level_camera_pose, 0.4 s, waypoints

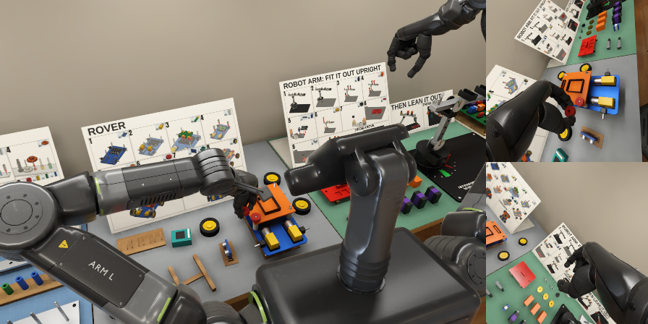R 387 349 768, 0 100 0, -67 0 74, 17, tips 15 24 124, 15 69 126, 7 44 74, -10 40 66, -21 40 59. L 6 612 554, 0 100 0, -46 0 -89, 17, tips 15 -30 124, 24 -62 125, 6 -62 125, -10 -43 56, -22 -41 51. Base. Camera 758, 0 64 77, 100 0 0
R597587442500600500433500574017t500500500i500500500m500500500r500500500l500500500 L501653389500600500454500411017t500500500i500500500m500500500r500500500l500500500 B500500500

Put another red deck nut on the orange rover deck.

R597587442500600500433500574018t500500501i500499500l500500501 L517655396499600500498500400003t502488497i499508497m500503499
